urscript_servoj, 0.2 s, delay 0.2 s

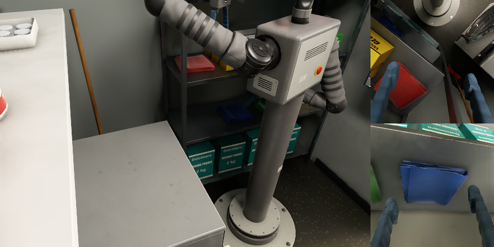R joints -32 8 -5 131 24 -84 34, 325 -241 142, 48 0 -88, 0 100 0, 124. L joints 124 39 -83 124 -93 118 -119, 324 112 655, 2 -3 -100, -20 98 -3, 116. Camera -480 994 1037, 61 -52 -60, -65 -76 0
servoj([-0.5520, 0.1438, -0.0822, 2.2898, 0.4210, -1.4606, 0.5866]) # right
rq_move(0) # right
servoj([2.1680, 0.6734, -1.4483, 2.1570, -1.6159, 2.0609, -2.0788]) # left
rq_move(16) # left

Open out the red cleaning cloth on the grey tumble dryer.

servoj([2.0289, 0.6597, -1.4394, 2.2848, -1.7581, 1.8939, -1.2257]) # left
rq_move(35) # left
